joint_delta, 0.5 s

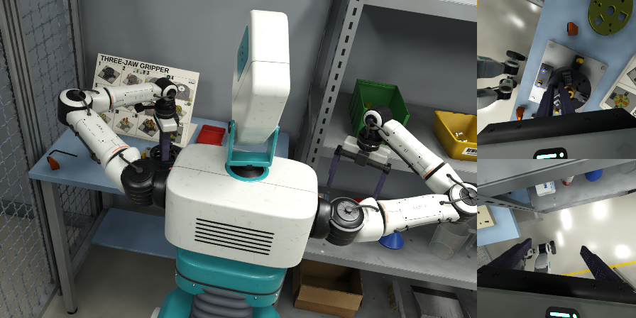R joints 107 72 -83 121 -73 107 -109, 349 -320 182, 0 0 -100, -34 -94 0, 128. L joints 111 56 -111 100 -79 85 -18, 467 309 89, 0 0 -100, 85 52 0, 14. Torso joints 345. Base. Camera -704 -27 969, 81 5 -58, 15 -98 12

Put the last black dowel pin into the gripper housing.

R500500500499499500499500 L537477538489538560466510 B500500500
